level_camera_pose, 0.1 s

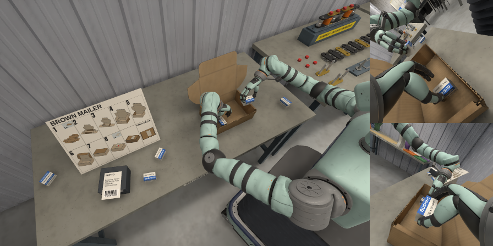R 323 755 658, -7 92 -38, -89 -23 -38, 50, tips 13 8 105, 18 71 105, 3 71 105. L 192 823 593, -1 100 0, -89 0 -46, 44, tips 12 -11 104, 17 -68 105, 3 -67 105. Base. Camera 896, -1 83 56, 100 2 0
R581689415493592462411477462050t500500500i500500500m500500500 L548706398499600500411500454044t500500500i500500500m500500500 B500500500

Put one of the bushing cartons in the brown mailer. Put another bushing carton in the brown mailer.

R571690410492592462410477462036t502528495i500483498m500490498 L545695396500600500411500454044m500501500
